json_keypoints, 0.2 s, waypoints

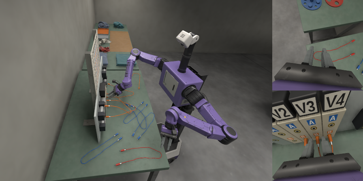R 613 -174 86, 73 -15 -67, -20 -98 0, 28. L 395 448 163, 30 44 -85, 82 -57 0, 28. Base. Camera 771 780 954, -31 -71 -64, -94 33 8
{"right": {"points": [525.9, -156.2, 166.3, 618.1, -150.2, 86.0, 608.5, -197.3, 85.9]}, "left": {"points": [359.2, 395.3, 265.2, 415.0, 434.1, 163.4, 375.6, 461.4, 163.5]}, "base": [0.0, 0.0, 0.000]}

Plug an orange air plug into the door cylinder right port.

{"right": {"points": [501.9, -151.8, 188.9, 594.1, -146.2, 108.6, 584.3, -193.2, 108.5]}, "left": {"points": [358.7, 395.3, 265.4, 414.5, 434.1, 163.7, 375.1, 461.4, 163.8]}, "base": [0.1, 0.0, 0.000]}
